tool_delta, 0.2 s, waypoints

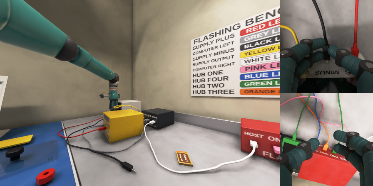R 361 -26 78, 0 100 0, -92 0 40, 21, tips 0 -19 146, 12 19 147, -12 19 147. L -174 137 598, -1 100 -5, -56 4 83, 4, tips 0 11 145, 12 -10 146, -12 -10 147. Base. Head 36 0. Camera 188, 0 0 100, 100 0 0

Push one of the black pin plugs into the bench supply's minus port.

R500500500500500500501t500500500i500500500m500500500 L493501499500500500496t500483491i500514494m500515494 E500500
